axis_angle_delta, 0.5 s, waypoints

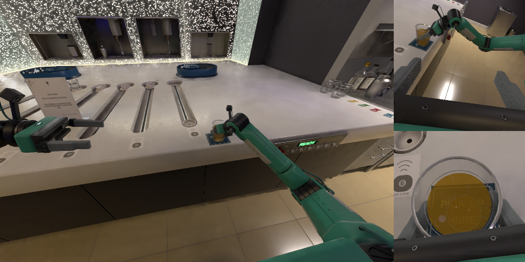R 712 -258 61, 70 9 -71, 13 -99 0, 83. L 481 221 297, 9 -97 -22, -98 -13 14, 110. Head -11 38. Camera 140 -15 531, 77 -15 -61, -19 -98 0

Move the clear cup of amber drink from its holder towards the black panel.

right position: 0.0 0.1 0.1; gripper: 11.0
left position: 0.0 0.0 0.0; rotation: 0.42 -0.91 -0.04 0.1
